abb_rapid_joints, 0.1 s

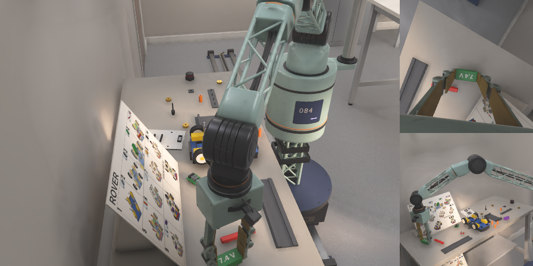R joints 29 59 59 0 62 -50, 919 -489 57, 0 0 -100, 36 -93 0, 69. Torso joints 104. Base. Camera 1445 -585 798, -81 6 -58, 9 100 -3
MoveAbsJ [28.8,59.0,59.2,0.0,62.0,-49.9], vmax, fine, tool0;
g_MoveTo 68.8;
Set_torso [103.5];
Set_base [0.0,0.0,0.0];

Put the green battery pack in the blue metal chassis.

MoveAbsJ [29.4,56.7,63.3,0.2,59.9,-49.9], vmax, fine, tool0;
g_MoveTo 56.5;
